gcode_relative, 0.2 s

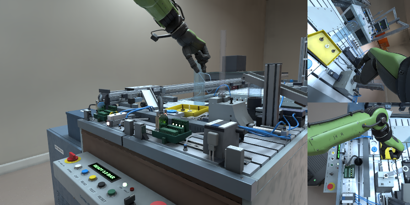R 451 -611 978, -31 -29 -91, 71 -70 -2, 14, tips 15 26 124, 15 67 125, 6 43 74, -10 40 66. Camera -303 -473 980, 99 4 -15, 4 -100 -3

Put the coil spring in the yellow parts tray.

G91 G1 X1.1 Y-5.3 Z-0.4 A-0.2 B-0.7 C0.1 S14.7
